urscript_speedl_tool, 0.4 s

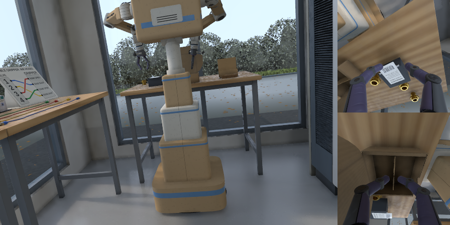R 184 65 2034, -22 98 3, -12 0 -99, 18, tips 0 -18 146, 0 16 146. L -206 18 2042, 8 99 12, -85 0 53, 50, tips 0 34 146, 0 -33 147. Base. Camera 1004, -3 20 98, 99 13 0

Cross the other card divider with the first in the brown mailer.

speedl(in_tool([0.258, 0.005, -0.054, 0.14, 0.20, -0.02]), a=5) # right
rq_move(219) # right
set_thumb([0.000, 0.000, 0.000]) # right
set_index([0.000, 0.000, 0.000]) # right
speedl(in_tool([0.000, -0.001, 0.000, 0.00, 0.00, 0.00]), a=5) # left
rq_move(153) # left
set_thumb([0.000, 0.000, 0.000]) # left
set_index([0.000, 0.000, 0.000]) # left
set_base([0.000, 0.000, 0.000])
